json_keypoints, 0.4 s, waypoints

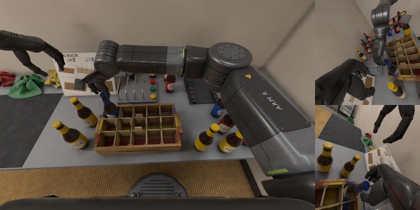R 432 238 1031, 3 1 -100, 50 86 3, 42, tips 15 19 124, 22 75 126, 4 75 126, -13 76 122, -27 77 110. L 443 381 1144, 5 -7 -100, -57 82 -9, 40, tips 15 -19 125, 21 -74 125, 4 -74 126, -13 -75 122, -28 -76 110. Base. Head 0 52. Camera 75 4 1418, 61 0 -79, 0 -100 0
{"right": {"points": [428.8, 236.5, 1151.2, 416.7, 211.5, 1030.5, 447.6, 264.8, 1032.1], "thumb": [15.1, 18.6, 124.2], "index": [21.5, 75.3, 125.6], "middle": [4.2, 75.2, 125.6], "ring": [-12.5, 76.3, 122.0], "little": [-27.2, 77.4, 109.6]}, "left": {"points": [437.3, 389.5, 1263.6, 425.9, 405.2, 1141.4, 459.9, 356.1, 1146.7], "thumb": [15.2, -19.2, 124.5], "index": [21.3, -74.4, 125.5], "middle": [4.0, -74.0, 125.6], "ring": [-12.6, -74.5, 121.6], "little": [-27.8, -76.2, 109.5]}, "base": [0.0, 0.0, 0.000], "head": [0.001, 0.900]}

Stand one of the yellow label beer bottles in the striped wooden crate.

{"right": {"points": [422.8, 217.5, 1193.8, 411.0, 191.8, 1073.0, 441.3, 246.2, 1074.6], "thumb": [15.2, 18.8, 124.2], "index": [21.5, 75.8, 125.6], "middle": [4.2, 75.1, 125.7], "ring": [-12.5, 75.8, 121.9], "little": [-27.1, 77.5, 109.6]}, "left": {"points": [437.2, 389.5, 1263.7, 425.8, 405.4, 1141.5, 459.9, 356.1, 1146.7], "thumb": [15.5, -19.6, 124.5], "middle": [4.0, -74.0, 125.5], "ring": [-12.6, -74.6, 121.6], "little": [-27.8, -75.6, 109.5]}, "head": [-0.002, 0.900]}
